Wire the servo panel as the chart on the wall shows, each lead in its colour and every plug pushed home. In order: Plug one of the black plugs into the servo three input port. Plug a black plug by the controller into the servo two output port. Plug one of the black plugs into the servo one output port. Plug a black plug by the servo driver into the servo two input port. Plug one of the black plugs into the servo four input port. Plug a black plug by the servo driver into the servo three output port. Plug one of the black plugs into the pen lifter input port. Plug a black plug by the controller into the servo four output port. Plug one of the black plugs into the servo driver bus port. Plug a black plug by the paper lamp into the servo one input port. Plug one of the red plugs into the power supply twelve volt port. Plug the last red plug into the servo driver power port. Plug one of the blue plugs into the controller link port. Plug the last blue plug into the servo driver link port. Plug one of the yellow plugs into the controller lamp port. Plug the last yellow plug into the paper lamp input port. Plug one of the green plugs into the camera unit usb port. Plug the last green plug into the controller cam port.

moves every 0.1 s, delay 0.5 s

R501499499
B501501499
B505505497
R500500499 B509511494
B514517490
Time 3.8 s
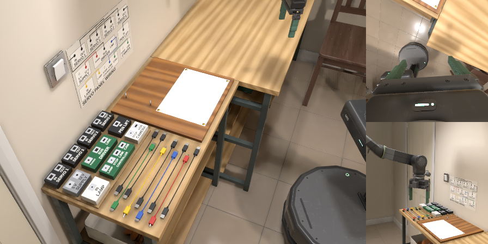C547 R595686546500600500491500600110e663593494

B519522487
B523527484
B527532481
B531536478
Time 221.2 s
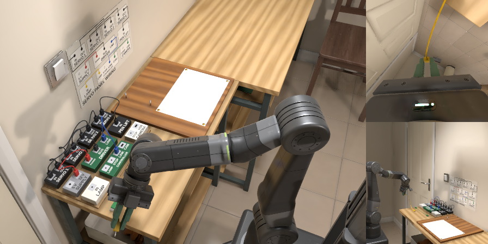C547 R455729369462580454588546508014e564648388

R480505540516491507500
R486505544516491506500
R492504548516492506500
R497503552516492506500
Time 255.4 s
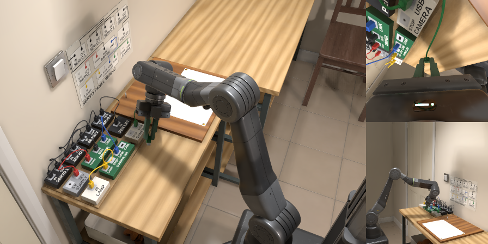C547 R470745461483584448591534523014e533661423

R491498498515492510500
R491498499515493509500
R490498498515493509500
R490498499515493508500
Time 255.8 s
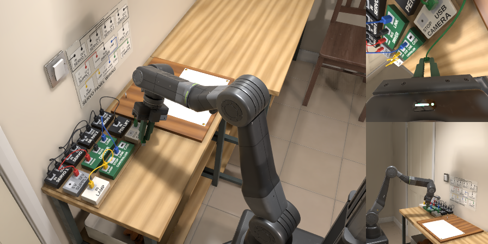C547 R466745460474589463582541540014e537657416

R490498499515493508500
R490499500516492507500
R490499499516492507500
R490499500516493507500
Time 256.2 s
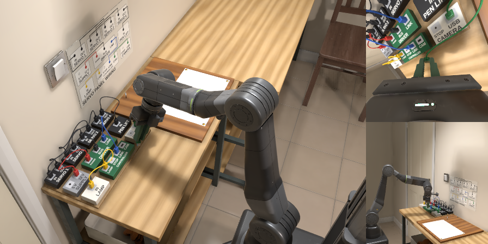C547 R462744460464591479571541558014e541654410

R490500501516493506500
R489502501516493505500
R489504502516494505500
R489506503516494505500
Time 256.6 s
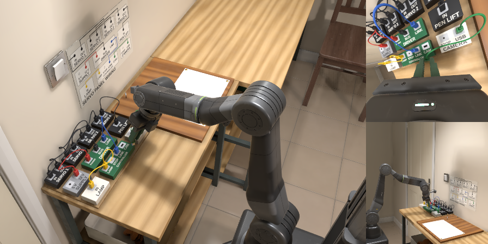C547 R456744460455589498557531576014e545652404

R489507504516494505500
R491507504513495503500
R494506503509497502500
R497504502
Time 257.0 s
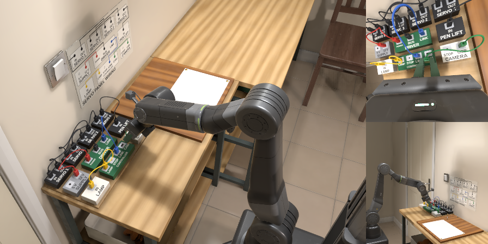C547 R452744460448585511548518586014e546651401

hold
hold
hold
hold
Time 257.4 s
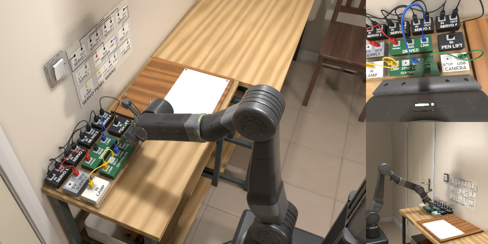C547 R447748462442578525540501592014e544652401

R501500499
R501502499
R500504499
R500504500
R501504500
R501506500
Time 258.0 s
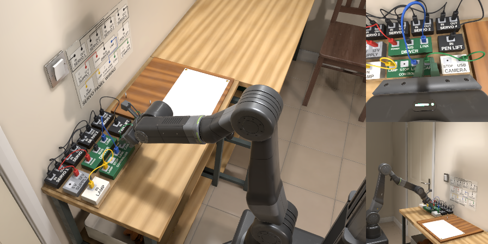C547 R447748462442577525540500592014e543652401

R501507500500499500500
R501508499
R501510499
R501511499
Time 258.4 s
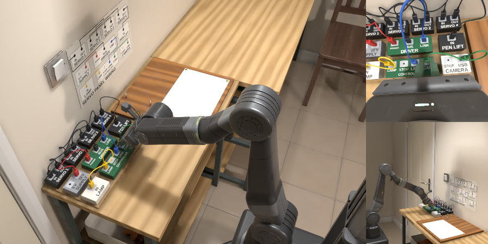C547 R447750462442577525540500592014e542652401

R501512500
R501512500
R501514500
R499501500500500500500
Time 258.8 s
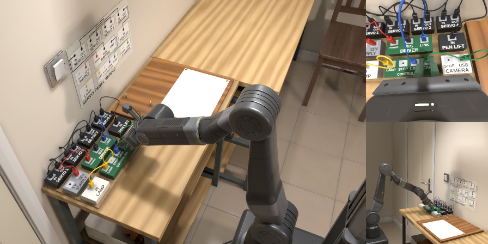C547 R447751462440576525539500592014e542653402

R500501500499500498500
hold
hold
hold
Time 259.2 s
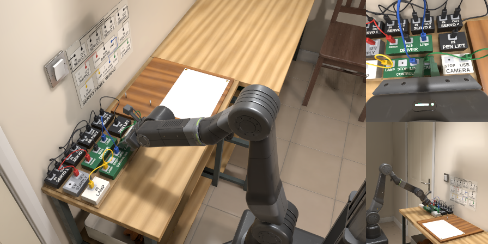C547 R447752462439575526539500592014e541653402

hold
R500501500500501499512
R501501500
hold
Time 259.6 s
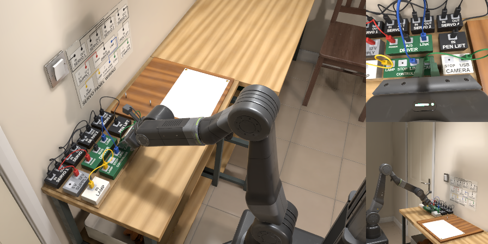C547 R447752462440576525539500592014e542653402

hold
R501501500500500499500
hold
R501499499
R505493497
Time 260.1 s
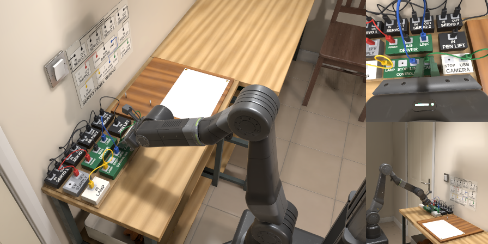C547 R447752462441576526540500592017e542653402

R511486495
R519476492
R526470489
R531465487
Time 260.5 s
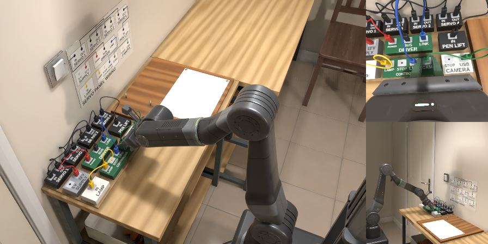C547 R447752462442577526540500592026e541653402

R533465486
R534466486
R535467485
R534468485
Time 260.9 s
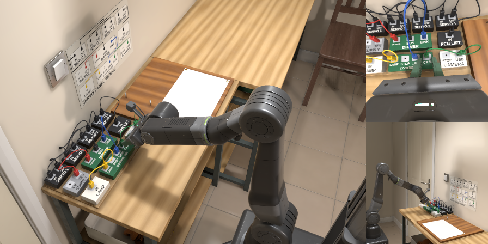C547 R453745460441577526540500592026e548651399

R533471486
R527478489
R519484492
R510492495
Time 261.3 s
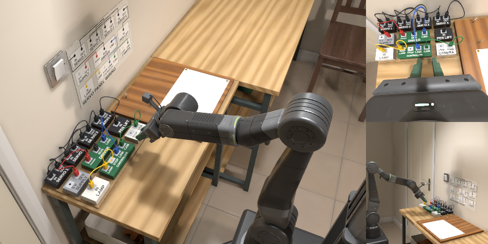C547 R469729453441577526540500592026e572648387

R503497498
hold
hold
hold
